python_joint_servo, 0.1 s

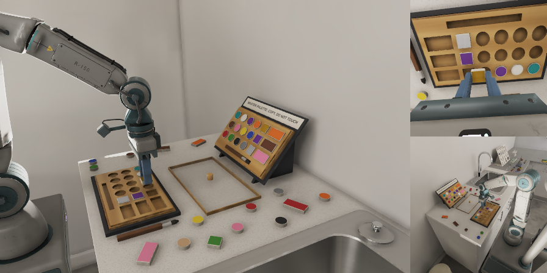R joints -5 0 -20 125 0 55 -14, 396 -86 57, 0 0 -100, 0 100 0, 27. Torso joints 430. Base. Camera 248 -816 447, 38 85 -36, 91 -42 -4
arm.servo_j([-0.089, 0.001, -0.342, 2.181, 0.004, 0.960, -0.251])
arm.gripper.move(0.027)
torso.move(0.430)
base.move(0.000, 0.000, 0.000)

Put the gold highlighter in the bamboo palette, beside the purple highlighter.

arm.servo_j([-0.057, 0.046, -0.369, 2.168, 0.024, 0.931, -0.331])
arm.gripper.move(0.025)
